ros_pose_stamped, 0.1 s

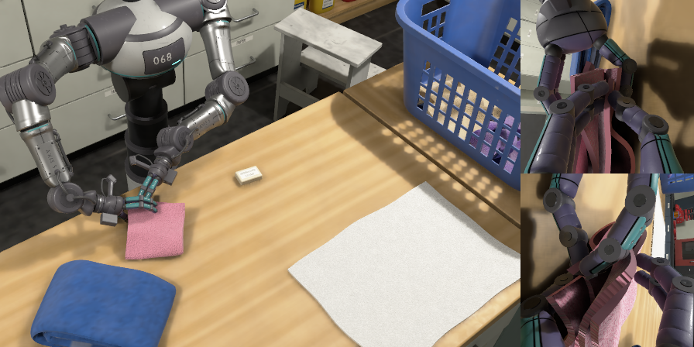R 410 -235 36, 39 81 -43, 39 28 88, 37, tips 0 -23 96, 8 25 97, -8 26 97. L 384 -233 39, 51 -82 -25, -31 10 -94, 0, tips 0 6 97, 8 -4 98, -8 -4 98. Camera 1234 -649 1076, -53 46 -71, 61 79 5
right_pose: {position: {x: 0.4103, y: -0.2346, z: 0.0363}, orientation: {x: 0.284, y: 0.797, z: 0.530, w: 0.056}}
right_gripper: {position: 0.0373}
right_thumb: {thumb_x: 0.0000, thumb_y: -0.0231, thumb_z: 0.0957}
right_index: {index_x: 0.0076, index_y: 0.0255, index_z: 0.0966}
right_middle: {middle_x: -0.0076, middle_y: 0.0255, middle_z: 0.0966}
left_pose: {position: {x: 0.3840, y: -0.2326, z: 0.0389}, orientation: {x: -0.298, y: 0.734, z: -0.602, w: 0.103}}
left_gripper: {position: 0.0000}
left_thumb: {thumb_x: 0.0000, thumb_y: 0.0056, thumb_z: 0.0972}
left_index: {index_x: 0.0076, index_y: -0.0044, index_z: 0.0980}
left_middle: {middle_x: -0.0076, middle_y: -0.0039, middle_z: 0.0980}

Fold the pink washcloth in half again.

right_pose: {position: {x: 0.4105, y: -0.2348, z: 0.0328}, orientation: {x: 0.283, y: 0.801, z: 0.525, w: 0.058}}
right_gripper: {position: 0.0363}
right_thumb: {thumb_x: 0.0000, thumb_y: -0.0231, thumb_z: 0.0967}
right_index: {index_x: 0.0076, index_y: 0.0252, index_z: 0.0965}
right_middle: {middle_x: -0.0076, middle_y: 0.0264, middle_z: 0.0964}
left_pose: {position: {x: 0.3816, y: -0.2356, z: 0.0375}, orientation: {x: -0.291, y: 0.742, z: -0.593, w: 0.114}}
left_thumb: {thumb_x: 0.0000, thumb_y: -0.0164, thumb_z: 0.0831}
left_index: {index_x: 0.0076, index_y: 0.0137, index_z: 0.0876}
left_middle: {middle_x: -0.0076, middle_y: 0.0143, middle_z: 0.0874}
